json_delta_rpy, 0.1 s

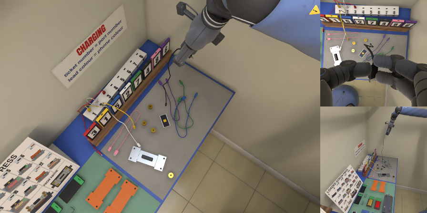R 275 -968 1343, 19 -20 -96, -73 -68 0, 4, tips 0 -15 157, 15 8 160, -15 15 160. Base. Camera 427 -610 1880, -8 -35 -94, -98 19 1

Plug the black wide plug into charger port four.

{"arm": {"position": {"x": -7.2, "y": -0.5, "z": -1.0}, "rotation": {"roll": 0.9, "pitch": -0.7, "yaw": -3.5}, "grip": 0.00}}
